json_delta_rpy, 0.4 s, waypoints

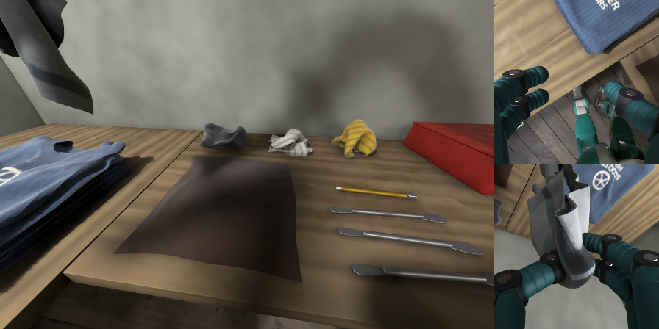R 479 -52 1312, 41 7 -91, 22 96 17, 0, tips 0 -5 141, 12 10 145, -12 9 144. L 430 189 1192, 21 0 -98, 0 -100 0, 50, tips 0 34 145, 12 -33 147, -12 -33 147. Base. Head -46 32. Camera 171 -64 1063, 59 -61 -53, -72 -70 0

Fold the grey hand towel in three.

{"right": {"position": {"x": 0.3, "y": 0.0, "z": 0.1}, "rotation": {"roll": 0.1, "pitch": -0.1, "yaw": 0.0}, "thumb": {"thumb_x": 0.0, "thumb_y": 20.0, "thumb_z": -12.7}, "index": {"index_x": 0.0, "index_y": -19.7, "index_z": -9.7}, "middle": {"middle_x": 0.0, "middle_y": -18.8, "middle_z": -9.9}}, "left": {"position": {"x": 0.3, "y": -0.6, "z": -0.5}, "rotation": {"roll": 0.1, "pitch": 0.1, "yaw": 0.0}, "grip": 0.39, "thumb": {"thumb_x": 0.0, "thumb_y": -0.3, "thumb_z": 0.0}, "index": {"index_x": 0.0, "index_y": 0.4, "index_z": 0.0}, "middle": {"middle_x": 0.0, "middle_y": -0.2, "middle_z": 0.0}}, "base": {"forward": 21.9, "left": 30.7, "turn_left": 13.9}}
